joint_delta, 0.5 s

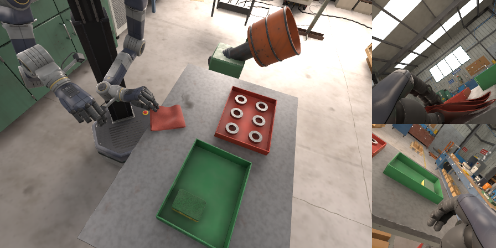R joints 40 18 -56 119 22 -70 -3, 480 -68 983, 29 17 -94, 82 47 34, 28, tips 15 26 124, 23 68 125, 7 68 125, -10 40 66, -21 39 59. L joints 55 -13 -94 75 -112 -92 105, 420 140 886, 59 65 -48, -31 -36 -88, 2, tips 15 -37 126, 24 -54 126, 8 -55 127, -9 -40 58, -21 -40 53. Torso joints 611. Camera 924 19 1511, -50 28 -82, 40 92 7

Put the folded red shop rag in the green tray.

R500500500500499500500499t500500500i500501500m500500500r500500500l500500500 L321531700779667659290498t501481493i498510496m498512494r499499498l500498498
